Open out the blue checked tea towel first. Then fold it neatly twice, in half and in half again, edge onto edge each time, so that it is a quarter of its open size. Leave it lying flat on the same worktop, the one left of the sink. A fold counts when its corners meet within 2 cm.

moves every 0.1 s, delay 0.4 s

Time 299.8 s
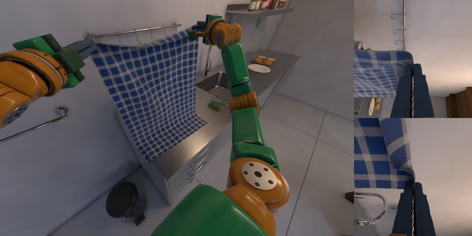C545 R526519402479501598500400501002e550554309 L447520332502498600482402498002e424544230 E458545

R514492480 L515492480500505497500
R514493480500499500500 L515493480500505498500
R514494481500499500500 L514494480500505498500
R512495483499499500500 L512494483500505498500
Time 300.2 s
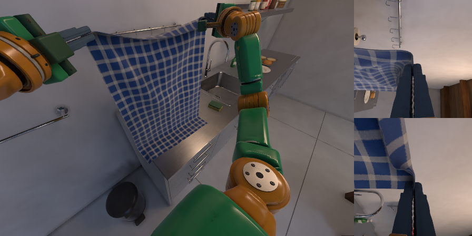C545 R532512395478501598500400501002e555552307 L453512324510497599477403499002e423541227 E458545

R510495486499499499500 L511495485500504498500
R507496490 L507496489500503499500
R503498494e500501500 L503499494
R501499497
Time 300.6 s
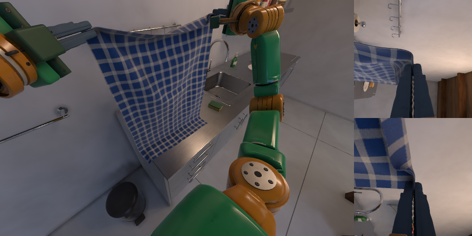C545 R538509387476501597500400501002e561552304 L459510316516497599474403501002e421540225 E458545

hold
hold
hold
hold
